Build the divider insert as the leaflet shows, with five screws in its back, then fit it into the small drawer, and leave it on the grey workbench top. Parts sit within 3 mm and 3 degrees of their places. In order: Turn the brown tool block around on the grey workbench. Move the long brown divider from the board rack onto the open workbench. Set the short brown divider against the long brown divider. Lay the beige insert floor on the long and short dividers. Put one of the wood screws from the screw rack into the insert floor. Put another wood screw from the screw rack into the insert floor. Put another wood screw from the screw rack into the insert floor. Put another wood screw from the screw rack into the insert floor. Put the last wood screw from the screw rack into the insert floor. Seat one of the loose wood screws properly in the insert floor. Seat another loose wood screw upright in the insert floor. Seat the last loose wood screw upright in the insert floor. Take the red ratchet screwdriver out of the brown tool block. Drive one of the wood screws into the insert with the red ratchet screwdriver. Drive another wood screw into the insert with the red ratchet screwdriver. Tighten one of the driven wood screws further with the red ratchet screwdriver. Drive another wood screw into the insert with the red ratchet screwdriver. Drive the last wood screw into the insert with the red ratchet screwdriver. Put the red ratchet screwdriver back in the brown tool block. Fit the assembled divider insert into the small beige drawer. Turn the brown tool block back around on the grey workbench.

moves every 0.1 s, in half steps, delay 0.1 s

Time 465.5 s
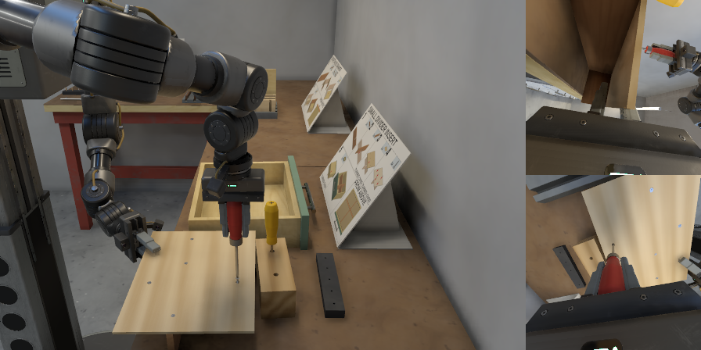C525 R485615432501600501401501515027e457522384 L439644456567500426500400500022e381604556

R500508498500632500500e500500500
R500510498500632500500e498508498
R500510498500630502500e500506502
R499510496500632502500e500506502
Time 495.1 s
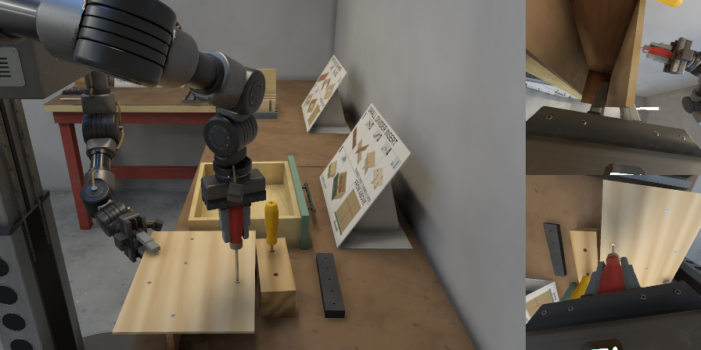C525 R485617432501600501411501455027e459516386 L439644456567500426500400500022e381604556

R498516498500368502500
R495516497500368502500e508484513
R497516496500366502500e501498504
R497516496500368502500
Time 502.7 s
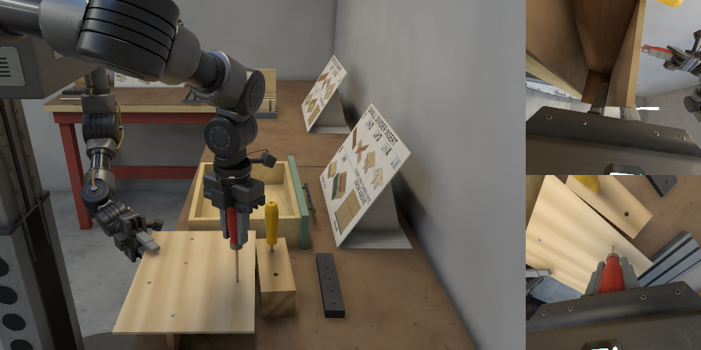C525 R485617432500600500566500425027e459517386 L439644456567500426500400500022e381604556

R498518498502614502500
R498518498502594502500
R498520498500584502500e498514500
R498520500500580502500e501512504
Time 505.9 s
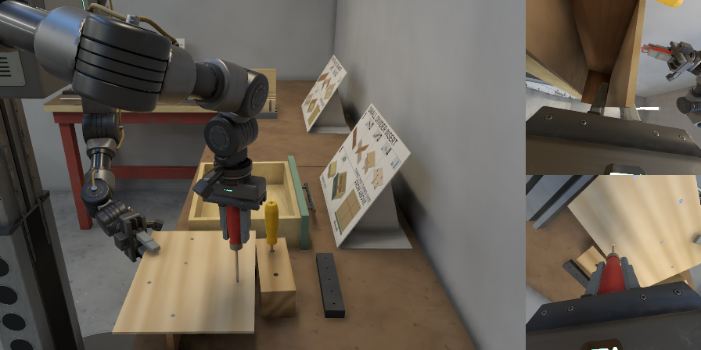C525 R485618432501600500406501535027e457525385 L439644456567500426500400500022e381604556

R499520496500520502500
R499520496500536502500
R499520496500546502500
R499520496500546502500
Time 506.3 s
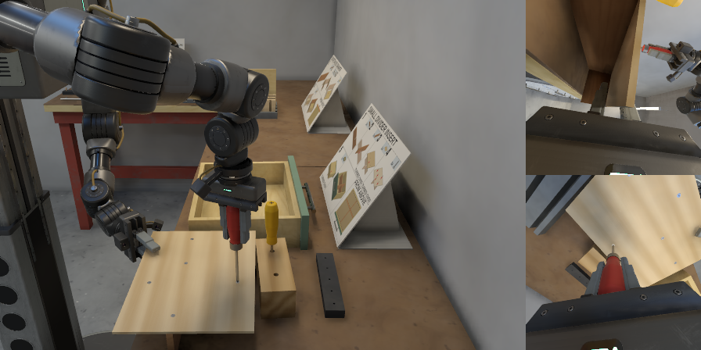C525 R485618432501600500410501544027e457525385 L439644456567500426500400500022e381604556

R499520496500532502500
hold
R499520496500506500500
hold
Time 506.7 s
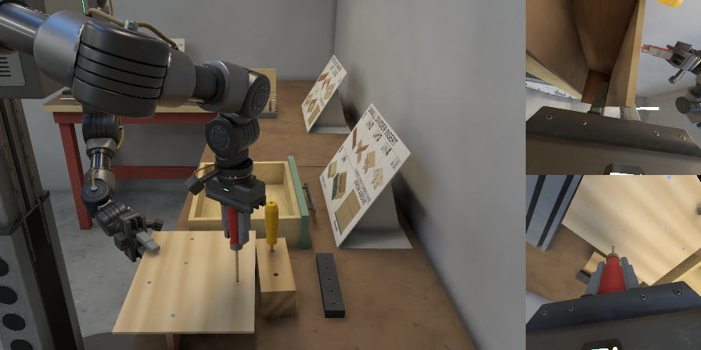C525 R485618432501600500421501561027e456526385 L439644456567500426500400500022e381604556

hold
R500520498500518502500
R500520498500532502500e503502504
R500520498500542500500e505494505
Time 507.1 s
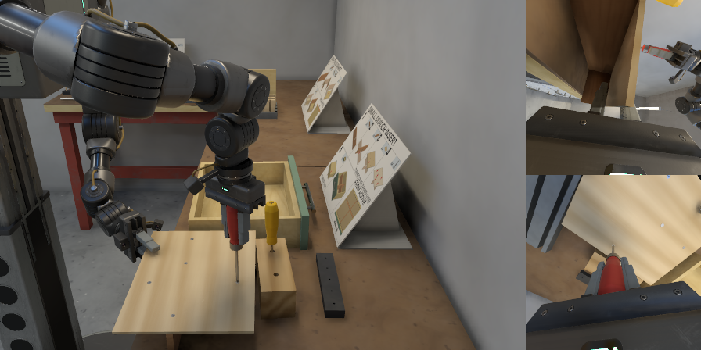C525 R485618432501600500423501564027e456527385 L439644456567500426500400500022e381604556

R499520496500540500500e503498504
R499520496500528500500
hold
hold
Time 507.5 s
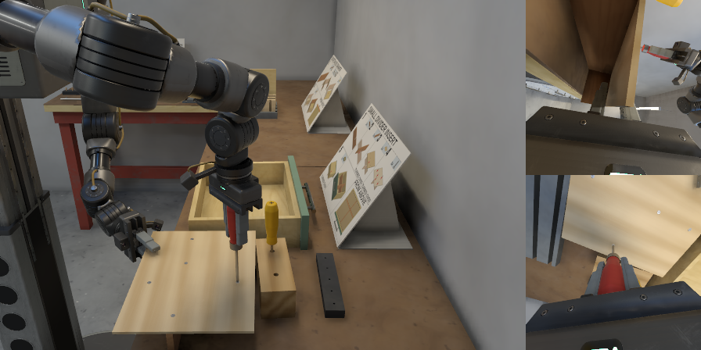C525 R485618432501600499440501580027e457525385 L439644456567500426500400500022e381604556

hold
hold
R500520498500518502500
R499520496500534502500
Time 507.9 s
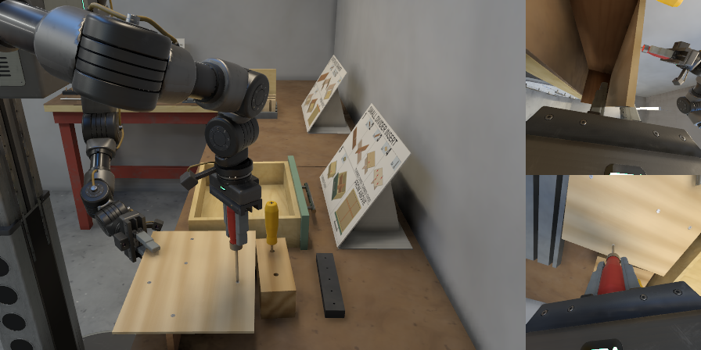C525 R485618432501600500441501581027e457525385 L439644456567500426500400500022e381604556

R499520496500544502500
R499520496500542500500
R499520496500530500500
hold
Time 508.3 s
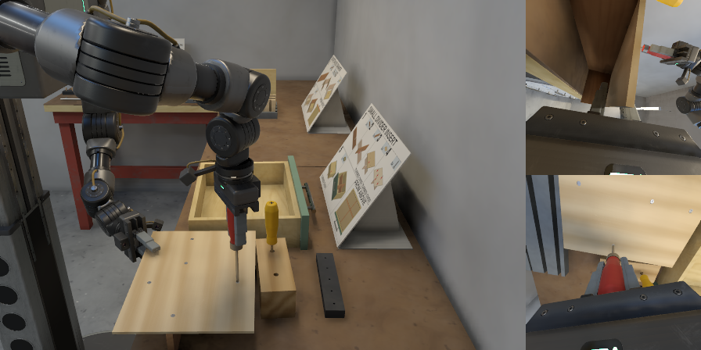C525 R485618432501600499460501592027e457526385 L439644456567500426500400500022e381604556

hold
hold
hold
R499506496500496500500 L506502499500502500500
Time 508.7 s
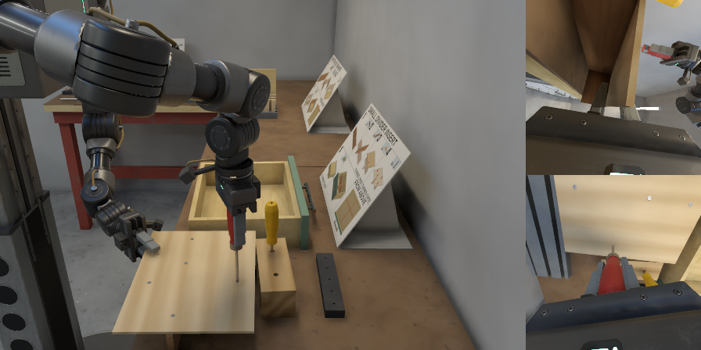C525 R485618432501600499465501594027e456526385 L439644456567500426500400500022e381604556

R498490498500486500500e504474497 L510502501500504500500
R498466498500478502500e508452499 L511502505500506500500
R502446500498470502500e510434503 L507500505500506500500
R521454509498446500500e521438523 L503502508
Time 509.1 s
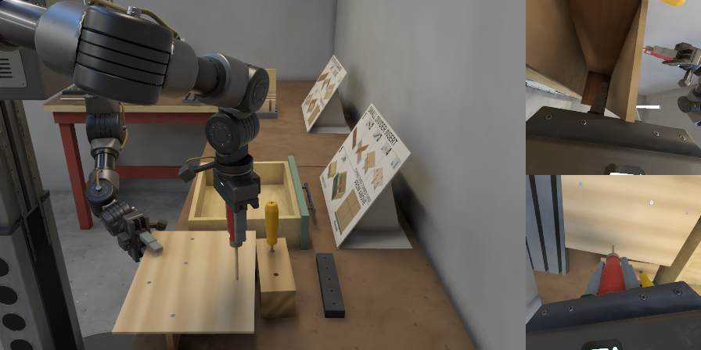C525 R485614432500600500455500589027e457522384 L440644456565500424500400500022e383604558

R545476518500422500500e530456540 L503500504500502500478
R562494524500406500500 L502502502
R566500523500404500500
R562504522500408500500
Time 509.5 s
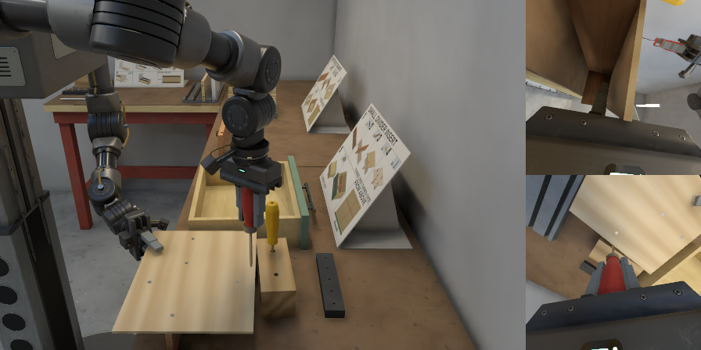C525 R494609435500600500416500554027e461513390 L440644456564500423500400500012e384604559

R553508519500418498500
R540512515500438498500
R525514509500460498500
R513512504500480500500
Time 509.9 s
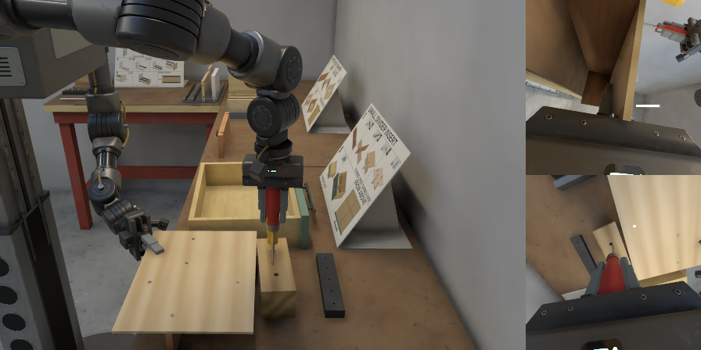C525 R504611439500600500400500507027e466512400 L441644456564500423500400500005e384604559

R502510502
R500506500
hold
hold
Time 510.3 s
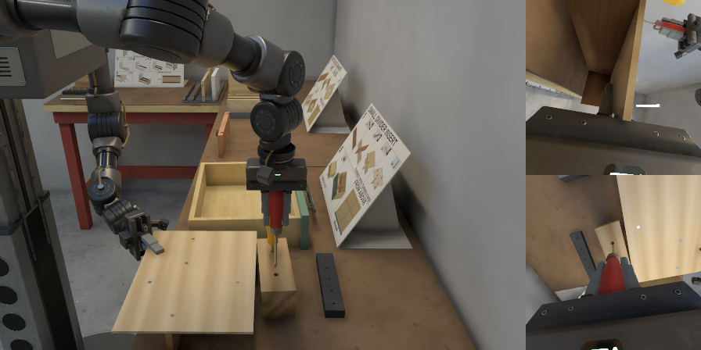C525 R504613439500600500400500501027e467513402 L441644456564500423500400500005e384604559

hold
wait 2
R502508498
R504520497e505506509
R502528498
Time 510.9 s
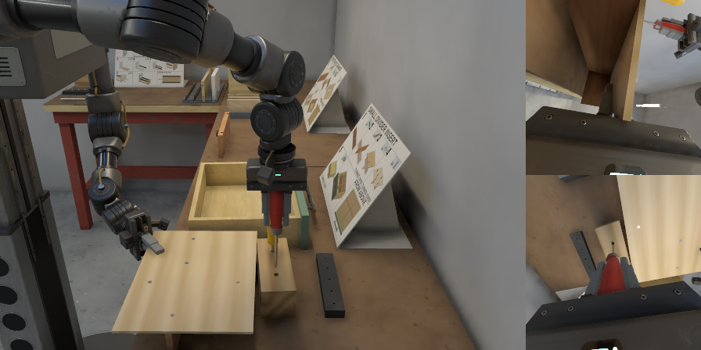C525 R505613439500600500400500501027e467513402 L441644456564500423500400500005e384604559

R502528500
R500522500
R498520500
R498542500
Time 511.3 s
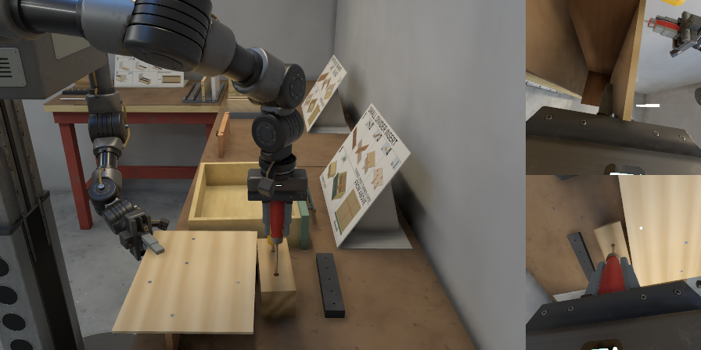C525 R505619439500600500400500501027e467517403 L441644456564500423500400500005e384604559

R500566502
R500570502
R500556500
R498534500
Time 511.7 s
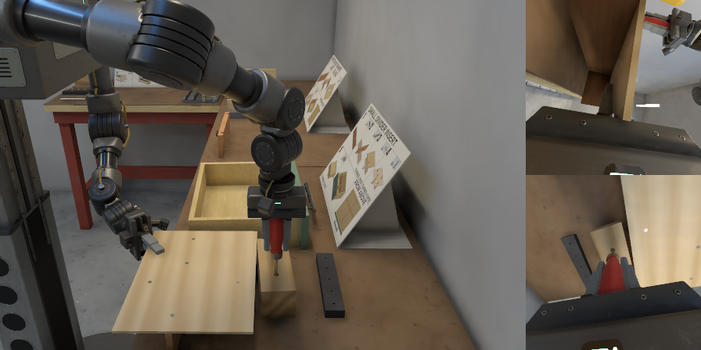C525 R505629439501600500400501501027e467524406 L441644456564500423500400500005e384604559

R498516500
R498506500
hold
hold
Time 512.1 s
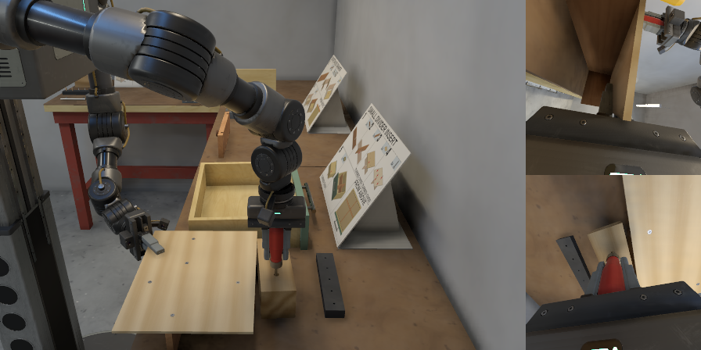C525 R505633439501600500400501501027e467527407 L441644456564500423500400500005e384604559

R498506500502500502523
hold
hold
hold
hold
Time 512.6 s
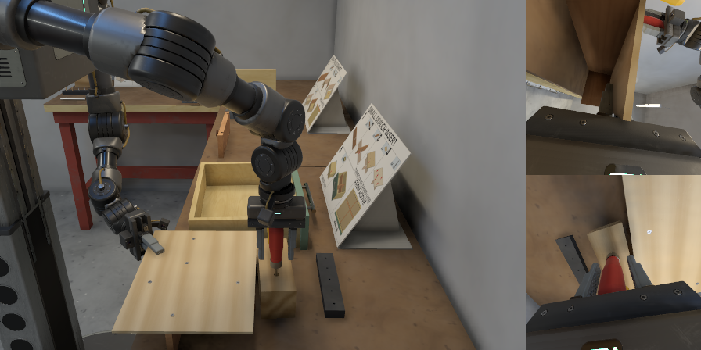C525 R505633439500600501400500501050e467527407 L441644456564500423500400500005e384604559

hold
R500486498
R502450498
R504416499 L496500501
R500404500e503430481 L490494501
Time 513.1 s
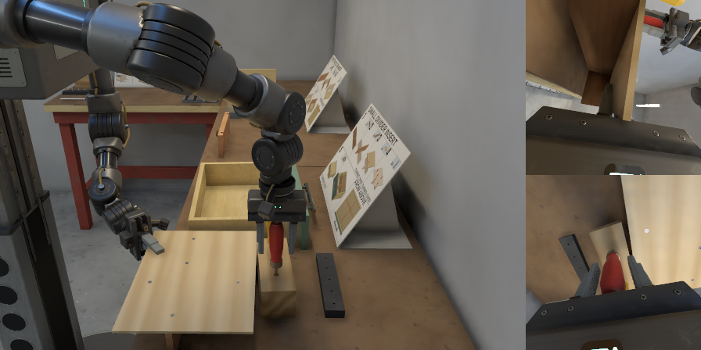C525 R505627439500600501400500501050e467524405 L441644456564500423500400500005e384604559

R493408491500502502486 L486484504
R489412475502506502500 L484470504
R481420452506512503500 L488454504498502498500
R472422427511518505500 L490438501495504495500
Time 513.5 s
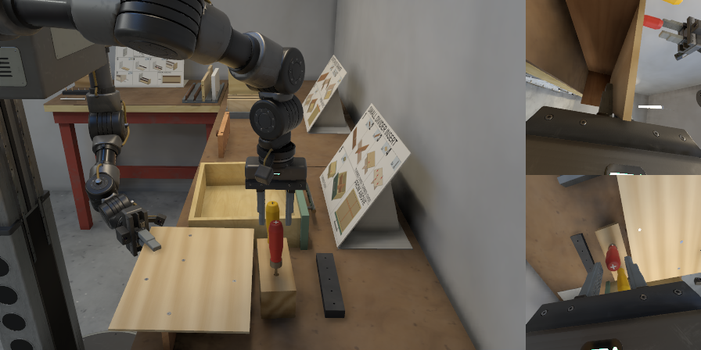C525 R504609436500600502400500504036e466511399 L438641457564504423503400497005e383604562

R461428408513522506500 L494420499493506493500
R457432405513522506500 L496410499493508495500
R455436407513522508500e429466411 L496404501495512497500
R455436409515524508500e424466418 L497404510497518496500
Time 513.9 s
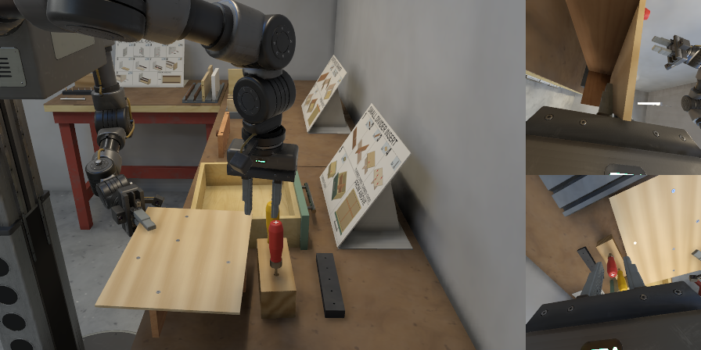C525 R496595418497599510402496518036e455503380 L437627457560504420503400497005e385604571

R450444418524526513500e421482422 L501406524502526498500
R439460428535526521500 L502412540510538503500
R425480440551528531500 L503416552519548505500
R413502452564530540500 L508420559523552505500
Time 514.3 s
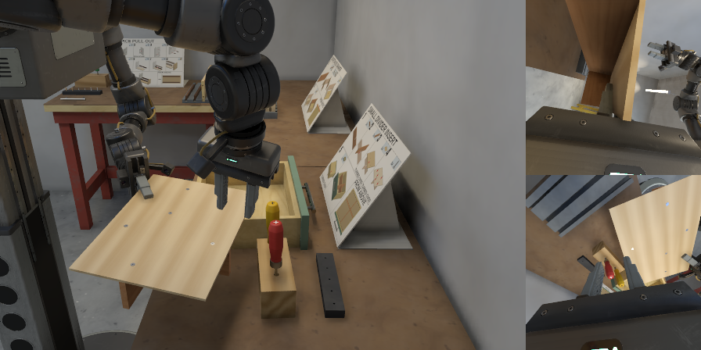C525 R485585402490595530408480533036e439499364 L436610463540515410506401486005e399601586

R410510460573530542500 L512420555529550502500
R416508465570528539500 L512422541536544497500
R429502469559526534500 L512420527541540492500
R449502479544518524500 L514422514543534488500
